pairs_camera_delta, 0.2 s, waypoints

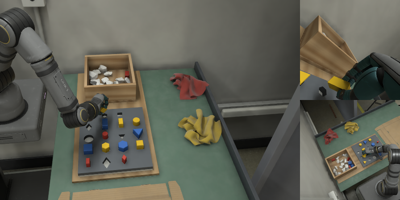R -183 31 1136, 14 39 91, 35 -88 32, 15, tips 12 19 104, 17 46 105, 4 47 106. Base. Camera 897, 5 -74 -67

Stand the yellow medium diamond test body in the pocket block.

position x=-12 y=+2 z=-11 rotation rx=-3.0 ry=-4.6 rz=-19.7 grip=-13 thumb thumb_x=+2 thumb_y=+14 thumb_z=-3 index index_x=+0 index_y=-8 index_z=-3 middle middle_x=-1 middle_y=-5 middle_z=-3
